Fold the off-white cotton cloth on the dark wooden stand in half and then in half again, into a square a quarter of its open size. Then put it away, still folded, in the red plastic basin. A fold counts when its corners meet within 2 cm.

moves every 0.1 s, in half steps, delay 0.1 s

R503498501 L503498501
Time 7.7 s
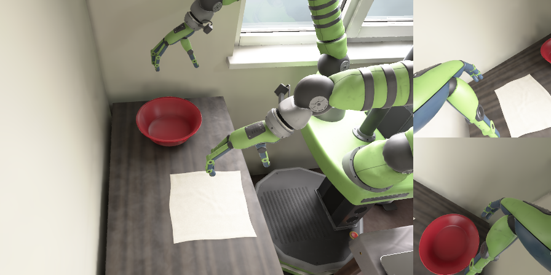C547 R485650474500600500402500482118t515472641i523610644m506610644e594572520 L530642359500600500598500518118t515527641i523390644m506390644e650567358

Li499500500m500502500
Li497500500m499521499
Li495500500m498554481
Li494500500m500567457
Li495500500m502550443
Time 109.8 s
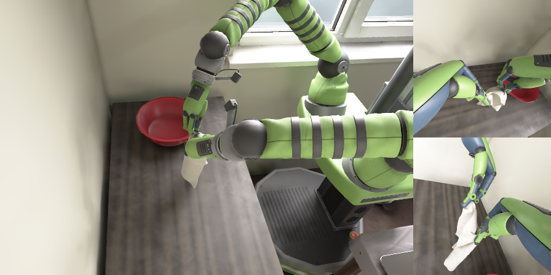C547 R503660403500600500451500413000t516531646i516547644m506536568e568592504 L510651383514578561596475511000t517470646i515457645m507463570e622585340

L502494499498500501500
hold
L502498504
hold
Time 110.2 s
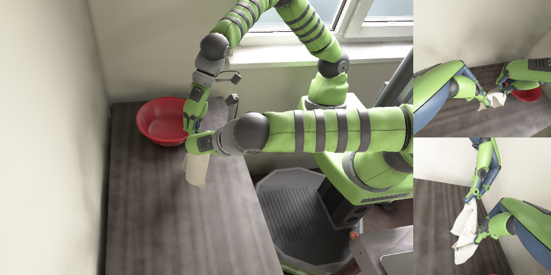C547 R503660403500600500451500413000t516531646i516547644m506536568e568592504 L510650382513579560596475511000t517470646i515456645m507463570e622584341

hold
Rt499514499i501487493m500500499
Rt499503501i500499497m500498504
Rt499491500i499512499m500499505
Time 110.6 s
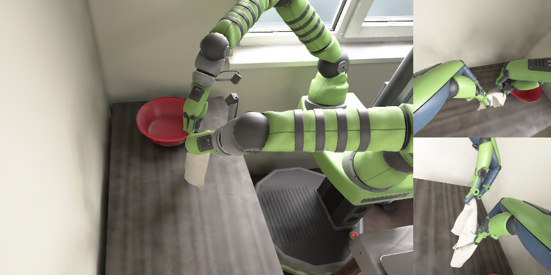C547 R503660403500600500451500413000t516531646i516547644m506536568e568592504 L510650383513579560596475511000t517470646i515456645m507463570e622584341

Rt499486500i500516500m500498510
Rt498485500i499516501
Rt499492500i500508501
Rt499497500i500502500
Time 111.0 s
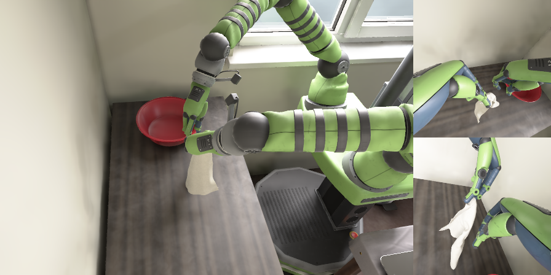C547 R503660403500600500451500413014t516519647i515564644m506533577e568592504 L510650383513579560596475511000t517470646i515456645m507463570e622584341

Rm501500503
R500496506499504498500 L504494498496500500500
R501490513494508496500 L504488494488500503500
R501484523488516492500 L506476489478500505500
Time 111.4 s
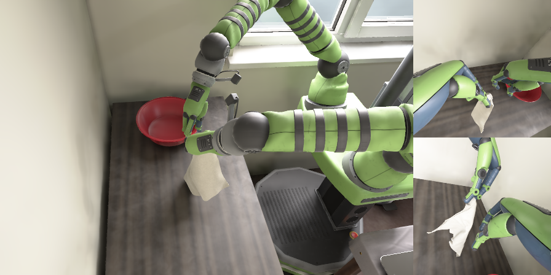C547 R503660403500600499450500414015t517518647i515565644m507532578e568591505 L510650382513580559596475512000t517470646i515456645m507463570e622584341

R501480532482522488500 L508466484470502506500
R501486534479528485500t498499499m500501503 L509460481462502507500
R502498530478530483500 L510458476457502507500
R504508520475532482500 L509456475457502507500
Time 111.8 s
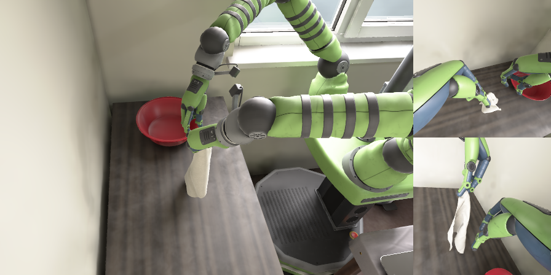C547 R503657408506599489438495421015t517519647i515565644m506532578e571589511 L511645378511589544597481515000t517470646i515456645m507463570e625579347

R504514514475532482500m500501503 L511456474457502507500
R503518507475532482500 L511458474457502507500
R504520505476532484500 L509458475456502508500
R505524502476530484500 L509458475456500508500
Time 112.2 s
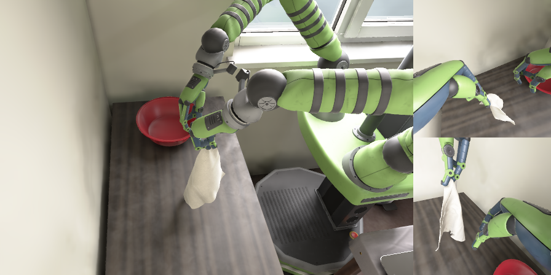C547 R503660409513595473424492435014t517520647i515565644m506533580e572587515 L512638372507598520598489517000t517470646i515456645m507463570e629574352

R507528501476530484500 L510460476458500509500
R506530500476532484500m500501502 L509464479464500507500
R507532497476532484500t499497498 L509474485472502505500
R508532494476532484500 L506482489480502504500
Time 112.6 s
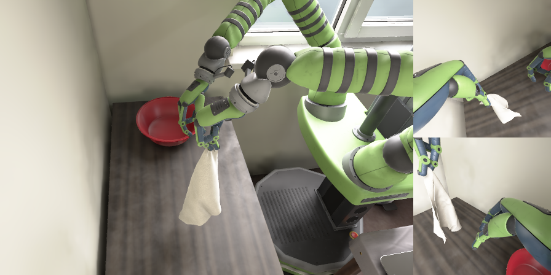C547 R504664408516589457413492452014t517520647i515565644m506534580e574585515 L513632367503600497598498519000t517470646i515456645m507463570e632572356

R509534496476530484500m500500502
R509534496478530483500
R509534496478530483500
R507530497480526484500
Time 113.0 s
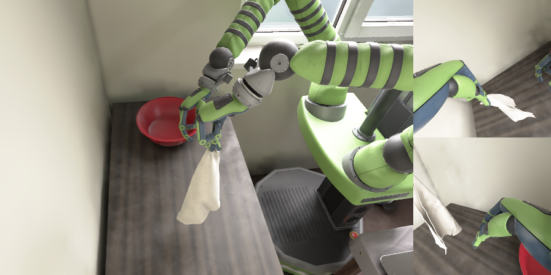C547 R505669406515581444406495467012t517522647i515565644m506534581e575584513 L513631365502600490598500518000t517470646i515456645m507463570e632571357

R506522500485522489500
R504514500491514493500
R504506500495508498500
hold
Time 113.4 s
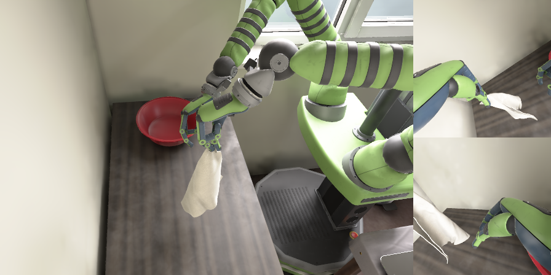C547 R506674405513574434402500481012t517522647i515565644m506534581e576583510 L513631365502600490598500518000t517470646i515456645m507463570e632571357

hold
hold
hold
hold
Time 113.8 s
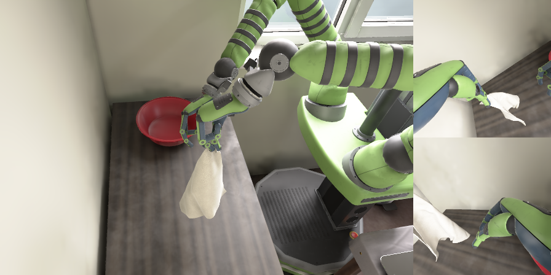C547 R506674405512573433402500482012t517522647i515565644m506534581e577583509 L513631365502600490598500518000t517470646i515456645m507463570e632571357

hold
R504498498
hold
hold
